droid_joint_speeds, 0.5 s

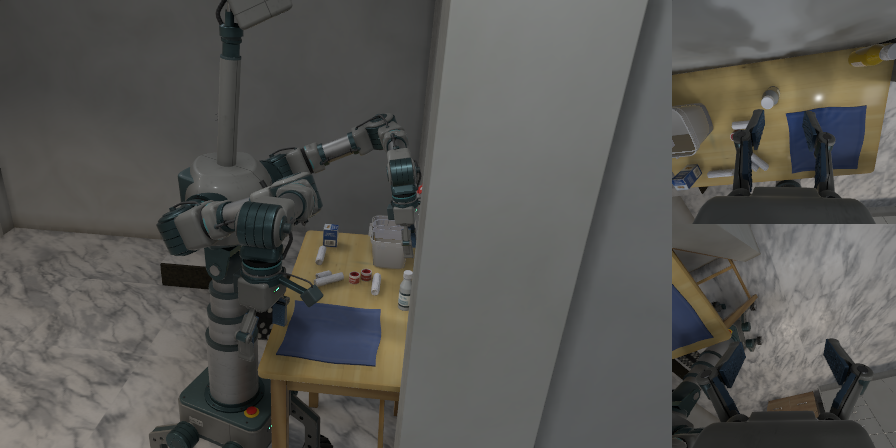R joints 122 -5 84 78 66 102 103, 451 -526 320, 0 0 -100, 0 -100 0, 96. L joints 124 31 -105 102 102 -84 76, 516 117 214, 18 5 -98, 15 -99 -3, 50. Torso joints 280. Base. Camera 864 -1184 909, -36 83 -43, 91 42 4

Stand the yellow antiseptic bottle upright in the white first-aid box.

[0.00, 0.00, 0.00, 0.00, 0.00, 0.00, 0.00, 0.00, -0.12, -0.64, -0.07, -0.57, -0.18, 0.13, 0.28, 0.48, 0.000, 0.000, 0.000, 0.000]
